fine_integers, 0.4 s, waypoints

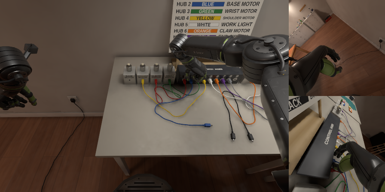R 592 -246 58, 3 -1 -100, -18 -98 0, 24, tips 15 27 124, 24 66 125, 6 66 125, -10 40 66, -22 40 57. L 384 427 144, 3 -1 -100, -1 -100 1, 23, tips 15 -28 124, 23 -65 125, 6 -66 125, -10 -40 66, -22 -40 59. Base. Head 0 52. Camera 99 2 551, 61 0 -79, 0 -100 0
59184,-24589,5789,31232,-2855,528,2367,1505,2731,12421,2373,6644,12497,644,6552,12488,-1025,4003,6575,-2184,3963,5737,38398,42743,14440,31354,-192,517,2286,1528,-2764,12430,2348,-6549,12531,626,-6550,12518,-983,-4005,6627,-2171,-3960,5898,0,0,0,-4,9059

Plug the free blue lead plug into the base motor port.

56605,-26818,10911,31258,-2349,534,2220,1509,2821,12494,2373,6544,12497,638,6517,12491,-1034,4009,6566,-2188,3980,5838,38353,42770,14444,31361,-194,521,2267,1568,-2703,12446,2354,-6583,12520,628,-6544,12521,-984,-4005,6632,-2137,-3965,5865,19,3,4,-7,9058
